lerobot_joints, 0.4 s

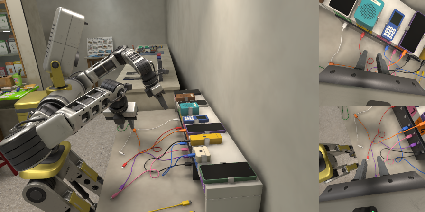R joints 137 75 -114 131 125 -70 -24, 323 -179 220, 11 51 -85, 97 -22 -1, 30. L joints 118 12 -102 91 94 -84 89, 488 11 214, 40 8 -91, 21 -98 0, 28. Torso joints 331. Base. Camera 393 -988 610, 7 93 -37, 99 -10 -6
{"right_j1.pos": 136.7, "right_j2.pos": 75.3, "right_j3.pos": -114.4, "right_j4.pos": 130.6, "right_j5.pos": 124.8, "right_j6.pos": -69.8, "right_j7.pos": -23.9, "right_grip.pos": 27, "left_j1.pos": 118.1, "left_j2.pos": 12.2, "left_j3.pos": -101.6, "left_j4.pos": 90.8, "left_j5.pos": 93.5, "left_j6.pos": -84.0, "left_j7.pos": 89.1, "left_grip.pos": 25, "t1.pos": 330.7, "forward.pos": 0.0, "left.pos": 0.0, "turn_left.pos": 0.0}

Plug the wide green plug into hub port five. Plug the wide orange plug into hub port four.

{"right_j1.pos": 130.7, "right_j2.pos": 61.1, "right_j3.pos": -113.9, "right_j4.pos": 128.2, "right_j5.pos": 129.0, "right_j6.pos": -58.9, "right_j7.pos": -30.9, "right_grip.pos": 27, "left_j1.pos": 122.4, "left_j2.pos": 25.4, "left_j3.pos": -104.7, "left_j4.pos": 105.9, "left_j5.pos": 93.8, "left_j6.pos": -87.3, "left_j7.pos": 101.1, "left_grip.pos": 25, "t1.pos": 329.8, "forward.pos": 0.0, "left.pos": 0.0, "turn_left.pos": 0.0}
